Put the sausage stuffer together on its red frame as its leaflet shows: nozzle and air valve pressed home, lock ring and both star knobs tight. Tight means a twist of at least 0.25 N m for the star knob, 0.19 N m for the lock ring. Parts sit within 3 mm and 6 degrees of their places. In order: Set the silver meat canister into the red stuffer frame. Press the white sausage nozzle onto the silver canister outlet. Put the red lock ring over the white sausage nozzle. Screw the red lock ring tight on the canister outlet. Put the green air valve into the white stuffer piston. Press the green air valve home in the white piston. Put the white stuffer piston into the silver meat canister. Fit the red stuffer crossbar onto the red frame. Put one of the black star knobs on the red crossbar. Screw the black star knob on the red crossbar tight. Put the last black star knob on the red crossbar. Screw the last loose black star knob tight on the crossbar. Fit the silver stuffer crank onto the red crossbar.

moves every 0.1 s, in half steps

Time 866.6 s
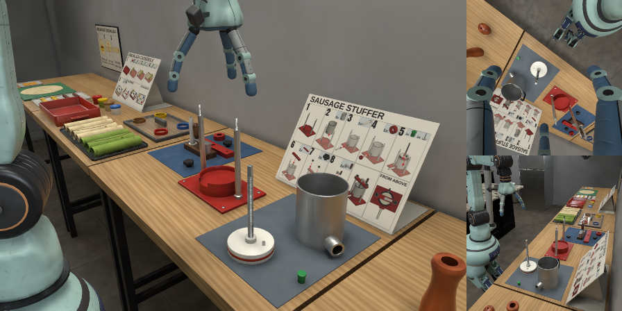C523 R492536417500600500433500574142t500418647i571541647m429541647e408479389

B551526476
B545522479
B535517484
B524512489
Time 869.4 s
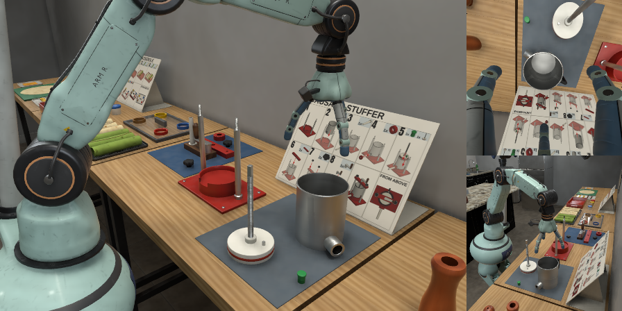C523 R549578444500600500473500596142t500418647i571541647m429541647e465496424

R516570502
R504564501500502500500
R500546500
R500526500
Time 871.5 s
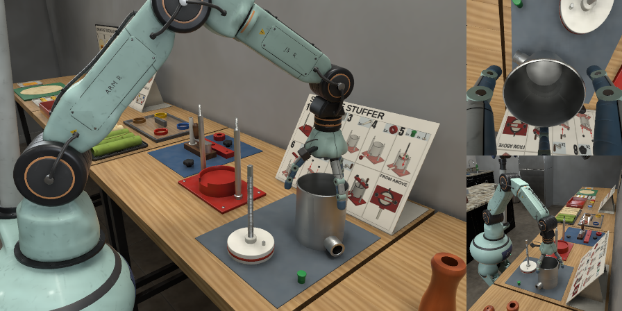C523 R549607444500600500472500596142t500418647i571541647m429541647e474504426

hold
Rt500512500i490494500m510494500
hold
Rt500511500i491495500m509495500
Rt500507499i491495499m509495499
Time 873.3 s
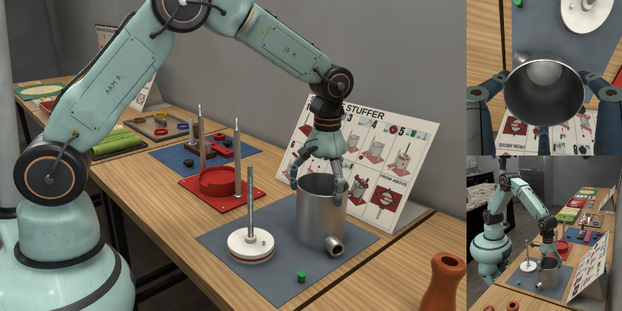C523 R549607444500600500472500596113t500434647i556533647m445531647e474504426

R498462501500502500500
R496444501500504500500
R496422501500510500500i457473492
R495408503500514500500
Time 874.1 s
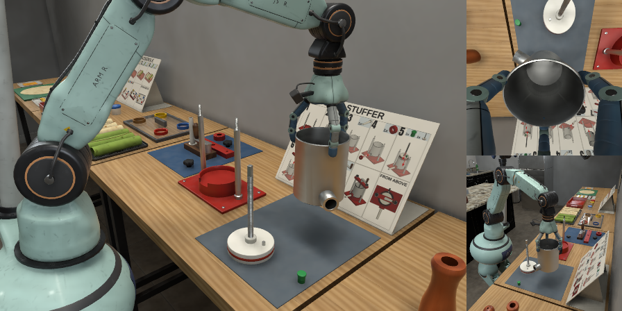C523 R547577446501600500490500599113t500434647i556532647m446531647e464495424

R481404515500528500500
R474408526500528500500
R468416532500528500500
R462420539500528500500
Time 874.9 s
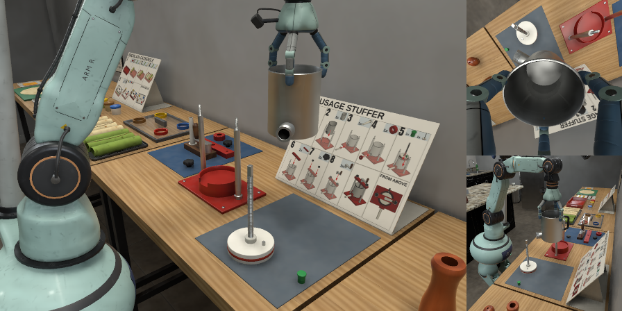C523 R533542461500600500533500594113t500434647i556532647m446531647e452489427

R442466558500526500500
R436476565500524500500
R433486573502522501500
R434494577502522501500
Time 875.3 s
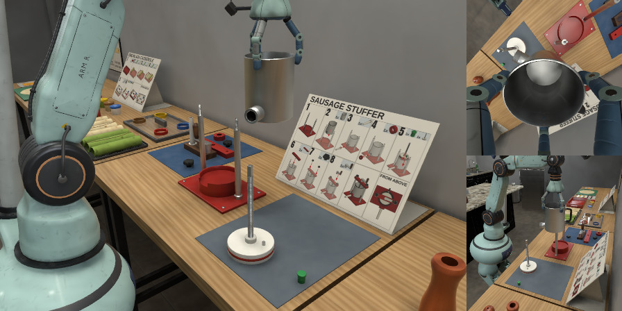C523 R517536476501600500552500585113t500434647i556532647m446531647e446487429

R435498573502520501500
R435498569502520501500
R431496568502522501500
R430494569501522502500
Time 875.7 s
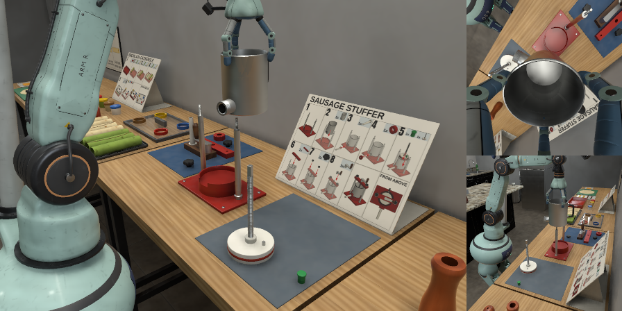C523 R503537491501600500566500575113t500434647i556532647m446531647e441486431

R433494568501520502500
R436496565500518500500
R445498553500516500500i457472492
R455498541502512501500
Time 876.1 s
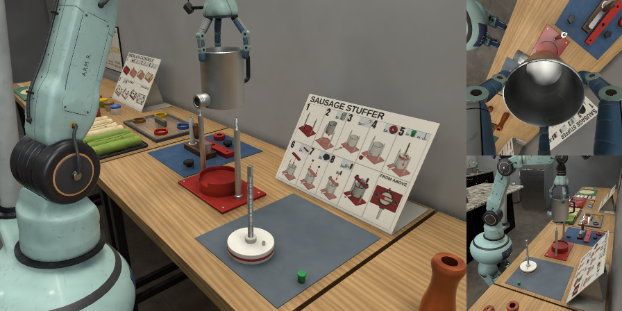C523 R490536504501600499575500566113t500434647i556532647m446531647e438487436

R471496529502508501500
R484496518502506501500
R493498509
hold
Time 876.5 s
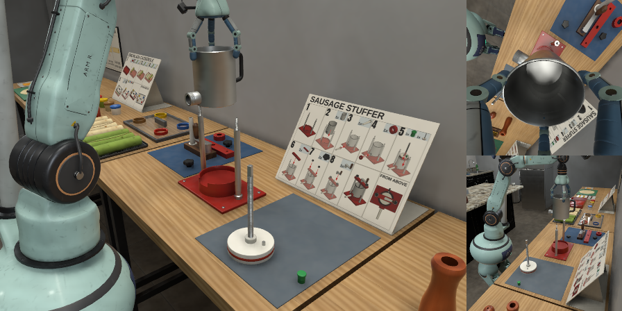C523 R484537510501600500579500561113t500433647i557532647m446531647e438487437

hold
hold
hold
R501502498
R503512497
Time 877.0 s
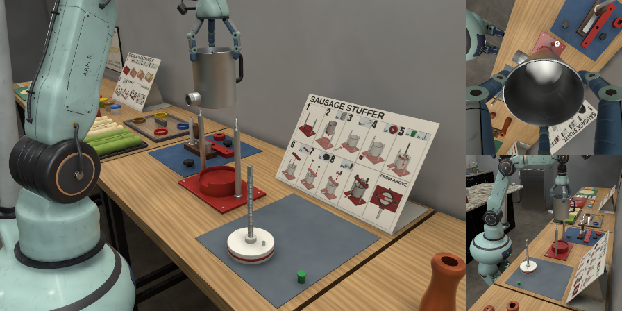C523 R484538510500600500579500561113t500433647i557532647m446531647e438487437

R502526499
R500538500
R501554498
R503566497
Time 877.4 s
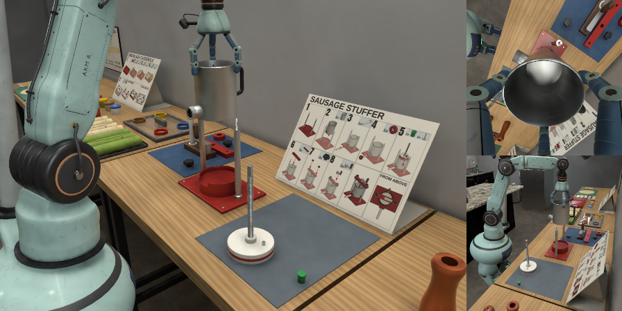C523 R485546510500600500579500561113t500433647i557532647m446531647e437487436

R503578497
R501584498
R498586499
R496584499
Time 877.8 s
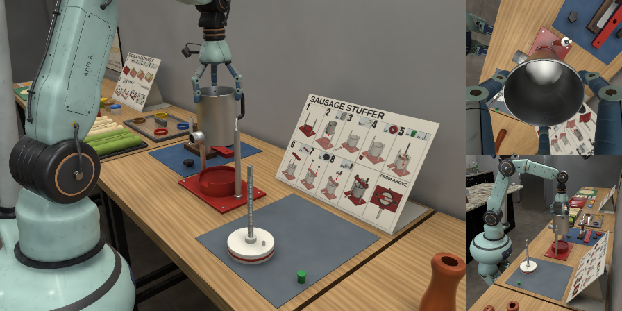C523 R485568509500600500579500561113t500433647i557532647m446531647e438487437

R498580501
R499574502
R501560502
R500546500
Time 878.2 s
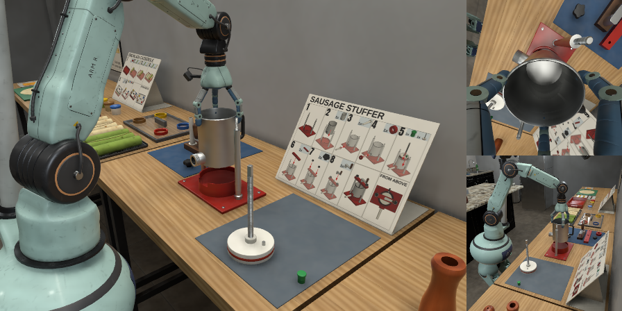C523 R485584510500600500579500561113t500433647i557532647m446531647e441490441

R501530498
R501518498
R500506500499500502500
hold
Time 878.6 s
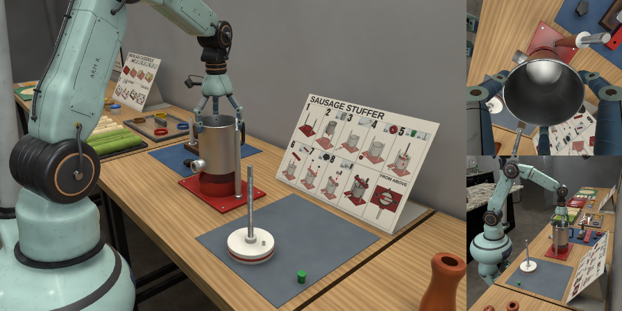C523 R485588510500600500579501561113t500433647i557532647m446531647e442491443

hold
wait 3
R499494498
hold
hold
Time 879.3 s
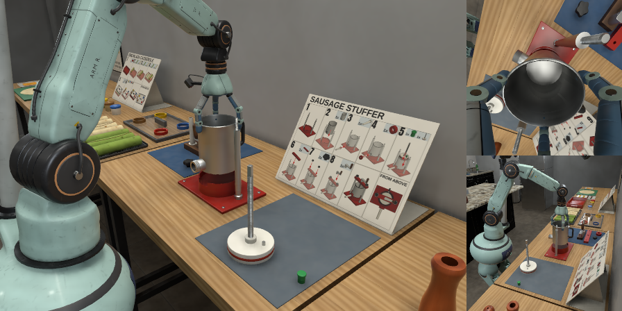C523 R485587509500600500579501561113t500433647i557532647m446531647e442491442

hold
R500498500
R500502500
R501504498500498500500
R501506498
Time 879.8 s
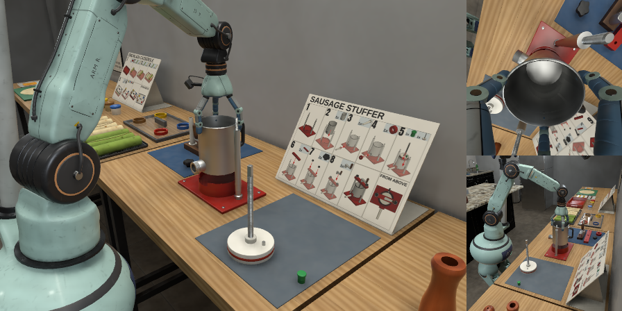C523 R485588509500600499579501562113t500433647i557532647m446531647e442491443

R501508498
R500508500
R500508500
R500508500t501531499i456472492m541475492
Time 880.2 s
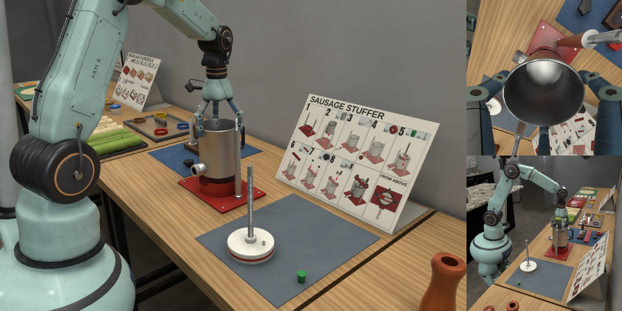C523 R485591509500600500578501562113t500433647i557532647m446531647e443491443

R500508500
R500508500
R500508500
R501508498
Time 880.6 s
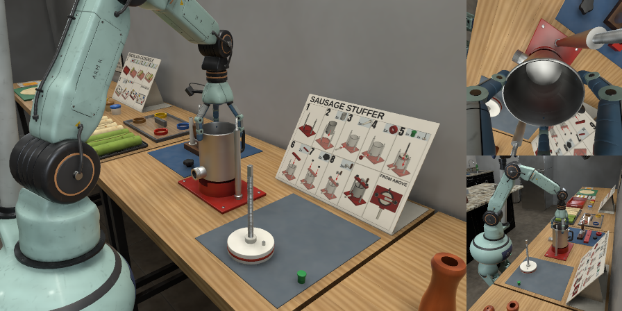C523 R485594510500600499578501562113t500433647i556531647m446530647e443492444

R499508498
R499508498
R500504500502498499500
R501504498
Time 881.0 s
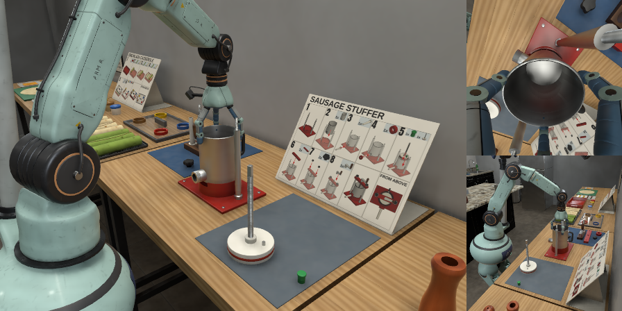C523 R485596509500600500578500562113t500433647i556531647m445530647e444492445

R501502498500500500500
R500500500
R500500500
R499500498
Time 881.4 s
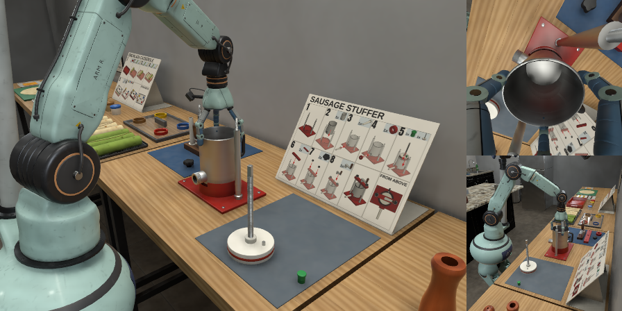C523 R485597509500600500578500562113t500433647i556531647m446530647e444493445

R499500498
R499500498
R498500499
R498502499
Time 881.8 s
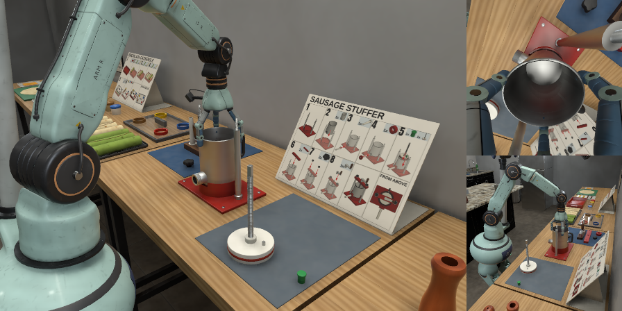C523 R485598509500600500578500562113t500433647i556531647m446530647e444493445

hold
R500496500
R501496498
hold
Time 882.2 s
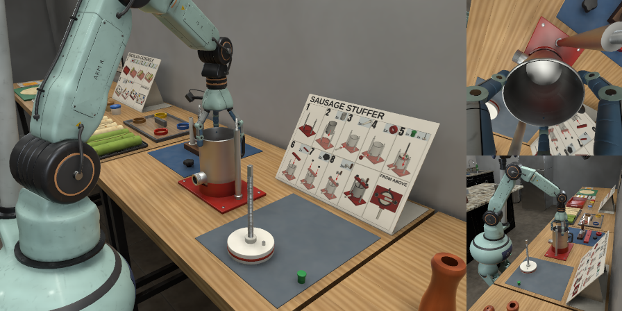C523 R485598509500600500578500562113t500433647i556531647m446530647e444493445

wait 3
R498496499
hold
R498498499t501531499m540476492
hold
hold
R498502499t501516501i477485500m521488500
Rt500500501i500500501m500500501
Rt500498500i502501500m498501500
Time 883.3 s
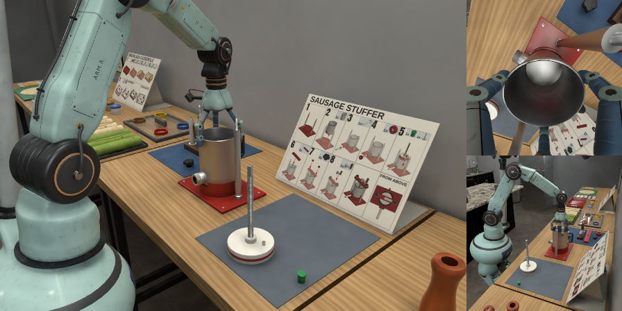C523 R485598509500600500578500562116t500432647i558533647m444532647e444493445

Rt500496500i503502500m496501500
Rt500491499i508505500m491505500
Rt500491499i510506499m488507499
Ri506504499m492505499
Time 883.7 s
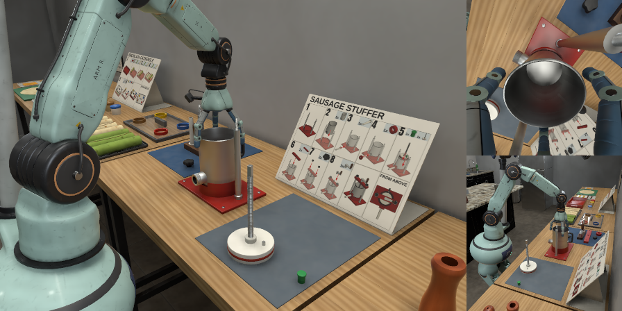C523 R485598509500600500578500562137t500423647i567538647m434537647e444493445

Rt500498500i502501500
Ri499500500m500501500
Rt500501500
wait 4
R502502501
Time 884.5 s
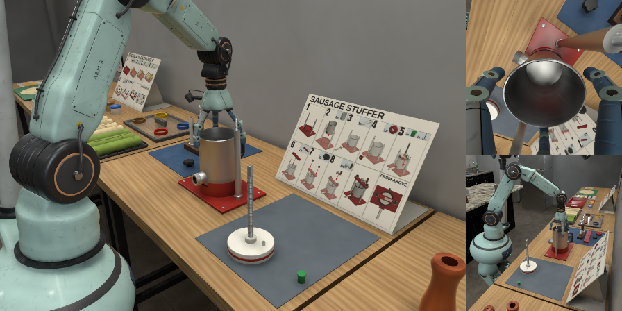C523 R485598509500600500578500562138t500423647i566538646m433539647e444493445

hold
hold
hold
R500488500
R500472500t500506500i495497500m505497500
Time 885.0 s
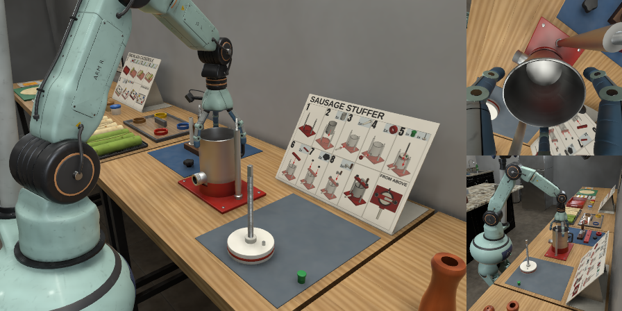C523 R485597509500600500578500562138t500423647i566538646m433539647e444493445

R500452500t500512500i489494500m510494500
R500434500m510494500
R502420499500498500500t500508500i490494500m509495500
R507414498500494500500t500505500i490494500m510495500
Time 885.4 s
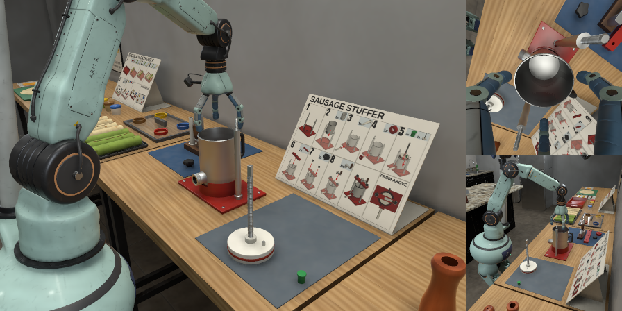C523 R485586509500600500578500563116t500434647i557533647m443533647e441490441

R513422499500486500500t500504500i489494500m510495500
R521434500498480501500t500505500i489494500m510494500
R530450496498474501500t500507500i489494500m510494500
R540458493500468500500t500508500i490494500m510494500
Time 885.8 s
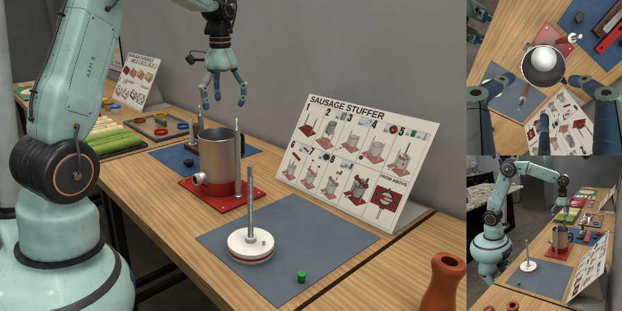C523 R490569509500600500568500573091t500441647i543525647m455526647e441489439

R541462493500464500500t500509500i490494500m510494500
R539464495500464500500t500509500i490494500m510494500
R533470495500468500500t500509500i490494500m511494500
R528474496498472499500t500511500i496497500m510494500
